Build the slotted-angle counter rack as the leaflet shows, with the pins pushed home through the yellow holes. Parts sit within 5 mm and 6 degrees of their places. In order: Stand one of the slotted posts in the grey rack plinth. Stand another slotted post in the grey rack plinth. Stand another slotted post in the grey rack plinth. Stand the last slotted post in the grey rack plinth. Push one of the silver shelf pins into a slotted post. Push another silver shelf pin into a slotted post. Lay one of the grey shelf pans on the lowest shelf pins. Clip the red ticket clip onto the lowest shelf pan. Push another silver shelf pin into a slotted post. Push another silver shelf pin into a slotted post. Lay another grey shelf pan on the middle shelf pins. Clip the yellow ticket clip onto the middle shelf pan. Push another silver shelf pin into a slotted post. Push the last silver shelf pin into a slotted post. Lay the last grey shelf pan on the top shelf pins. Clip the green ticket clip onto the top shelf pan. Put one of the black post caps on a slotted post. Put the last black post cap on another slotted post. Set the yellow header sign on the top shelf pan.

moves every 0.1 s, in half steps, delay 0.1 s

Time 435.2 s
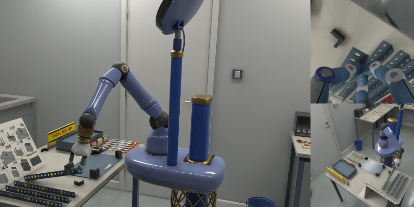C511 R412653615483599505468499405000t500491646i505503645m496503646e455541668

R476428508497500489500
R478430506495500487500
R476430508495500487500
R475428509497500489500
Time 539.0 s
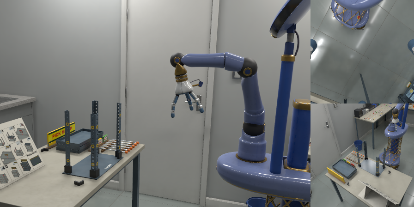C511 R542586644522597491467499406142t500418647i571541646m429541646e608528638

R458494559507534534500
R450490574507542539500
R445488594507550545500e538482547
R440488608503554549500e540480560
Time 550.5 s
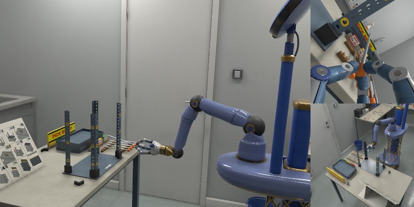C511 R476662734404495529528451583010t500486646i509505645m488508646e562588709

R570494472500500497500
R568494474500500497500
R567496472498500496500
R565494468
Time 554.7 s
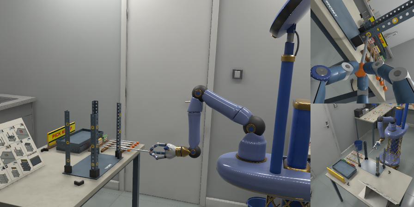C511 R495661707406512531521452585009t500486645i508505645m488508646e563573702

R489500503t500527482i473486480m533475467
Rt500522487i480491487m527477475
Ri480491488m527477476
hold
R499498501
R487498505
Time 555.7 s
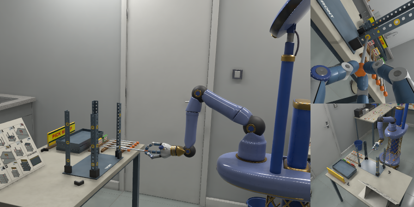C511 R486661710406512531521452585010t500486646i509506646m488508646e563574701

R437498520t500528481i472486478m534474465
R436498522t500530480i471485477m535474463
R436498522
R437500520
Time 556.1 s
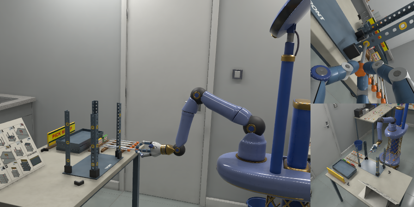C511 R472661715406512531522452585009t500486646i508505646m488508646e561577701

R438500519
R450500516
R465500511
R483500506
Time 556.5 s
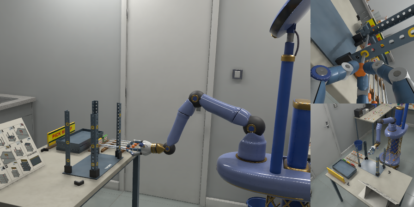C511 R460661718406512531522452585009t500486646i508505646m488508646e559581700

Rt500527482i474486481m533474467
Rt500522487i481490488m528477475
Ri482491488m527477475
hold
R496498502500500497500i481491488
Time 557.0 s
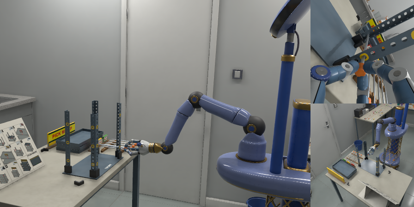C511 R458661719406512530521452585010t500486646i509505646m488508646e559581700

R492498503
R486498506
R483500506
R482498505
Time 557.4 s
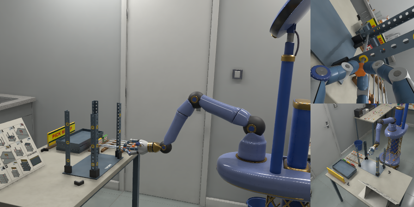C511 R456661720406513530521451585010t500486646i508505646m488508646e558581700

R482500505
R486500506
R483500506t500525485i478488486m530476471
Rt500527482i475487482m533475467
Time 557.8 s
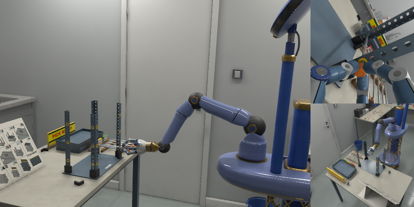C511 R454661720406513530521452585010t500486646i508505646m487508646e558583700

Rt500529481i468481469m536479469
hold
hold
R490500505i469481470m535478469
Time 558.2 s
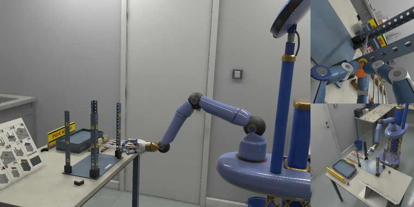C511 R454661720406513530521452585009t500486645i508505645m488509646e558583699

R493500502
R499500501
R503500500
R507500498
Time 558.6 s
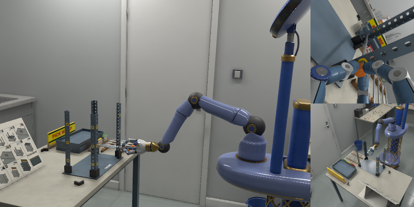C511 R454661720406513530521451585009t500486645i508505645m488509646e558582700

R510500495t500527483i471483474m533478472
R510500495500500503500t500521488i477487482m527481480
R507502498502500504500m526482480
R504502498
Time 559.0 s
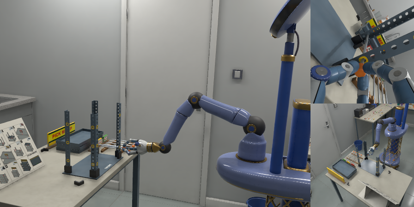C511 R456661720406512531522451585010t500486646i508505645m488508646e558583700

R504500498500500503500m527482479
R503500500
hold
hold
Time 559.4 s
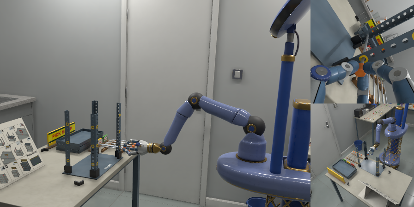C511 R456661720405510531522452585010t500486646i508505645m488508646e558583700

R493500502
R489500503
R486500503
R485498505
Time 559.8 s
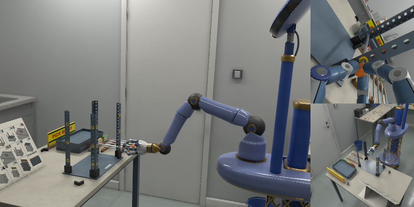C511 R455661720405510531522452585010t500486646i508505645m488508646e558584700

R487498505
R493500502
R497500500
Ri477487483m527481479
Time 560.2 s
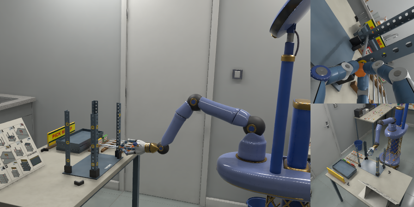C511 R452661721405510531522452585010t500486646i508505645m488508646e557585700

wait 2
R496500502
R492500503
R489500503
R492500503
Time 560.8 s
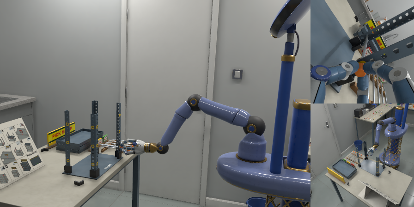C511 R451661721405510531522452585010t500486646i508505645m488508646e557586700

R493500502
R494500503
R496500502
Rt500524486i474486479m530478475
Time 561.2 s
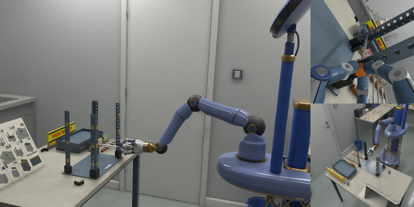C511 R450661722405510531522452585010t500486646i508505645m488508646e557586700

Rt500526483i471484475m532477470
Rt500529481i468483471m535475466
hold
R494500503i469483472
R492500503
R492500503
R490500505
hold
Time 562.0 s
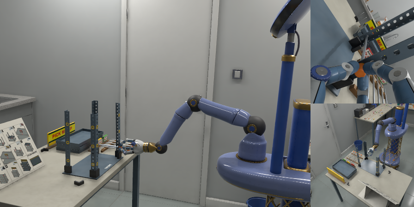C511 R450661722405511531522452585009t500486645i508505645m488508646e557586700

hold
R496500502
R503500500
R506500500
R507500498t500527483i472484476m533476470
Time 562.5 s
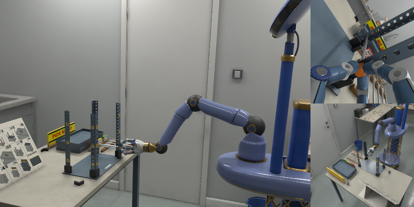C511 R450661722405510531522452585009t500486646i508505645m488508646e557586700

R507500498t500521488i478488484m527479478
R504500498
hold
R501500499
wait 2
